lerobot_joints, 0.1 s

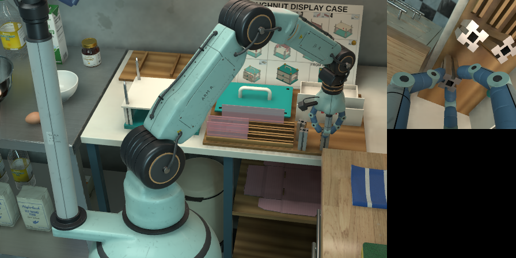R joints 48 38 85 8 52 -52, 367 -424 78, 0 1 -100, 100 -2 0, 20, tips 0 -16 144, 17 8 145, -17 8 146. Torso joints 280. Base. Camera -945 -283 1088, 77 15 -61, 17 -99 -3
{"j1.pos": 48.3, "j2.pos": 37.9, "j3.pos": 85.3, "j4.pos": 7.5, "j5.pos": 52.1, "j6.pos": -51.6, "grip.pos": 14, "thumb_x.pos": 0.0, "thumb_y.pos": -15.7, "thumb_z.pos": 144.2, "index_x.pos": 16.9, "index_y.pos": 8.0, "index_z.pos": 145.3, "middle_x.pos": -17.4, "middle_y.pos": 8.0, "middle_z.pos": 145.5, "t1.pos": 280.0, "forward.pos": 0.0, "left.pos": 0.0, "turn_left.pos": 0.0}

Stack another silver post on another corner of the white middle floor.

{"j1.pos": 48.4, "j2.pos": 36.7, "j3.pos": 84.9, "j4.pos": 7.4, "j5.pos": 53.7, "j6.pos": -51.4, "grip.pos": 3, "thumb_x.pos": 0.0, "thumb_y.pos": -7.6, "thumb_z.pos": 140.2, "index_x.pos": -3.6, "index_y.pos": 2.5, "index_z.pos": 135.3, "middle_x.pos": 3.1, "middle_y.pos": 0.5, "middle_z.pos": 134.5, "t1.pos": 280.0, "forward.pos": 0.0, "left.pos": 0.0, "turn_left.pos": 0.0}
